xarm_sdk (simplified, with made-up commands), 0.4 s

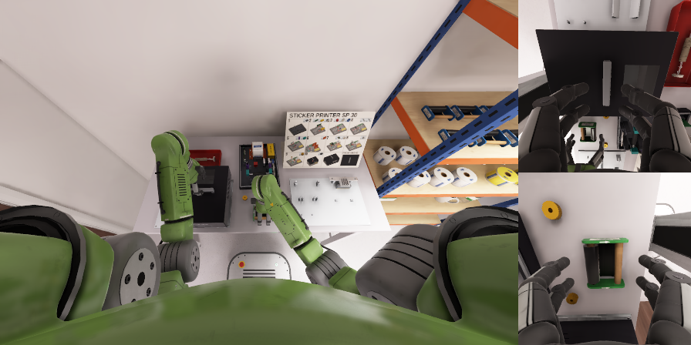R 344 -20 52, 0 0 -100, -100 -1 0, 100, tips 18 -58 147, 18 57 147, -18 58 147, -18 -57 147. L 409 253 187, 0 0 -100, 100 0 0, 46, tips 18 31 147, 18 -31 147, -18 -31 146, -18 31 147. Base. Head 0 60. Camera 99 1 827, 50 0 -87, 0 -100 0
right.set_servo_cartesian([344.0, -19.5, 51.7, 179.8, -0.1, -89.6])
right.set_gripper_position(672)
right.move_thumb(18.1, -58.2, 146.6)
right.move_index(18.4, 57.5, 146.6)
right.move_middle(-18.4, 57.8, 146.7)
right.move_ring(-18.4, -57.4, 146.6)
left.set_servo_cartesian([408.8, 252.7, 187.4, 179.9, 0.0, 90.3])
left.set_gripper_position(310)
left.move_thumb(18.5, 31.0, 146.6)
left.move_index(18.4, -31.1, 146.6)
left.move_middle(-18.4, -31.3, 146.4)
left.move_ring(-18.4, 31.2, 146.6)
base.move(0.0, 0.0, 0.0)
head.move(0.1, 60.0)

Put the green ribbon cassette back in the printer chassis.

right.set_servo_cartesian([343.6, -19.7, 40.7, 179.8, -0.1, -89.6])
right.set_gripper_position(545)
right.move_thumb(18.1, -47.8, 146.7)
right.move_index(18.4, 47.5, 146.6)
right.move_middle(-18.4, 47.6, 146.7)
right.move_ring(-18.4, -47.5, 146.6)
left.set_servo_cartesian([408.7, 252.8, 187.4, 179.9, 0.0, 90.2])
left.set_gripper_position(312)
left.move_thumb(18.5, 30.3, 146.5)
left.move_index(18.4, -30.6, 146.0)
left.move_middle(-18.4, -31.6, 146.4)
left.move_ring(-18.4, 31.6, 146.5)
base.move(-0.1, 0.1, 0.0)
